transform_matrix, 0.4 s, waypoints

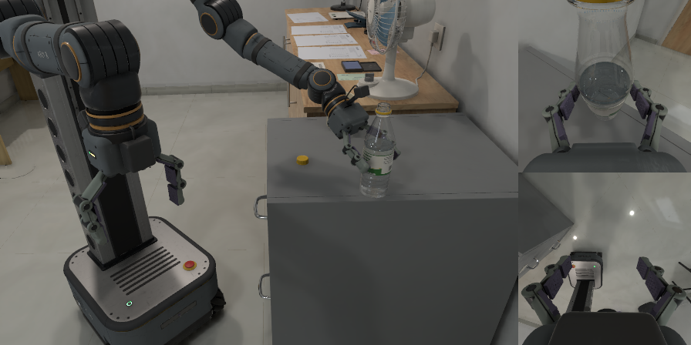R 641 -216 193, 0 0 -100, 0 -100 0, 106. L 699 313 85, 85 -15 -50, -18 -98 0, 84. Camera 1086 -399 536, -63 58 -52, 69 72 -4
right matrix: 1.000 0.000 -0.002 0.641 0.000 -1.000 -0.002 -0.216 -0.002 0.002 -1.000 0.193; gripper: 0.106
left matrix: 0.492 -0.178 0.853 0.699 -0.088 -0.984 -0.154 0.313 0.866 0.001 -0.499 0.085; gripper: 0.084

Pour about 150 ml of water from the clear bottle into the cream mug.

right matrix: 1.000 0.000 -0.001 0.641 0.000 -1.000 -0.002 -0.216 -0.001 0.002 -1.000 0.193
left matrix: 0.494 -0.175 0.852 0.701 -0.088 -0.985 -0.151 0.313 0.865 0.000 -0.502 0.085; gripper: 0.044
